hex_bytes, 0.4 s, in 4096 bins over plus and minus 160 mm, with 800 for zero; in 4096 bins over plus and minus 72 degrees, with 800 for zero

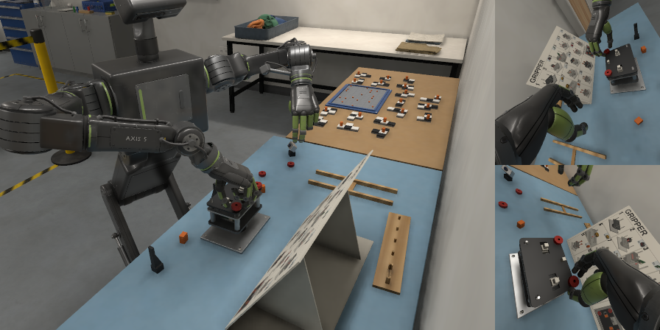R -38 536 752, 0 100 0, 97 0 23, 28, tips 15 25 124, 24 68 125, 6 68 125, -10 40 66, -21 39 59. L 134 458 972, 1 100 -1, -2 1 100, 30, tips 16 -24 124, 23 -69 126, 6 -69 126, -9 -40 66, -21 -39 60. Base. Camera 673, -1 50 87, 100 2 0

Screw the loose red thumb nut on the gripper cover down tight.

7FB80281D7F9801483C4380982E8008007D58018007C6800800800800800800800800800800800800800B20800800800800800800800800800800800800800800800800800800
